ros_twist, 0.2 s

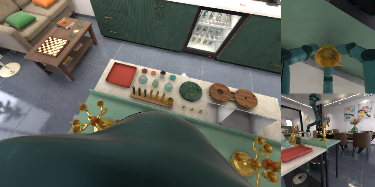R 119 -201 810, 1 0 -100, 5 100 0, 40, tips 0 -29 152, 23 13 152, -26 15 152. Base. Camera 91 18 1719, 44 13 -89, 28 -96 0

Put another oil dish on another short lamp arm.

twist: {linear: {x: 0.000, y: -0.002, z: 0.022}, angular: {x: 0.00, y: 0.00, z: 0.00}}
gripper: {position: 0.026}
thumb: {thumb_x: 0.000, thumb_y: 0.000, thumb_z: 0.000}
index: {index_x: 0.000, index_y: 0.000, index_z: 0.000}
middle: {middle_x: 0.000, middle_y: 0.000, middle_z: 0.000}
cmd_vel: {linear: {x: 0.000, y: 0.000}, angular: {z: 0.00}}
